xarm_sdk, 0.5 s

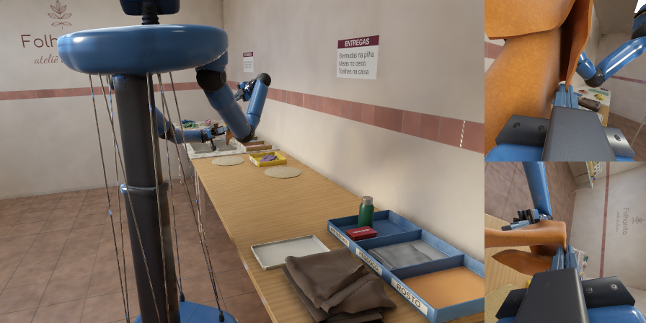R 598 -89 529, 21 87 -45, 11 44 89, 6. L 554 -68 378, -33 -89 31, -94 34 0, 3. Base. Camera -1156 -808 720, 90 35 -28, 35 -94 -4
right.set_servo_cartesian([597.7, -89.1, 529.3, 116.9, -0.1, 166.1])
right.set_gripper_position(58)
left.set_servo_cartesian([554.3, -67.9, 377.7, 0.1, -72.1, 69.8])
left.set_gripper_position(26)
base.move(0.0, 0.0, 0.0)

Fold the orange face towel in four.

right.set_servo_cartesian([598.6, -92.1, 524.2, 117.3, 0.1, 164.0])
right.set_gripper_position(67)
left.set_servo_cartesian([557.5, -53.3, 387.0, -11.8, -77.4, 85.2])
left.set_gripper_position(1)
base.move(0.1, 0.0, 0.0)
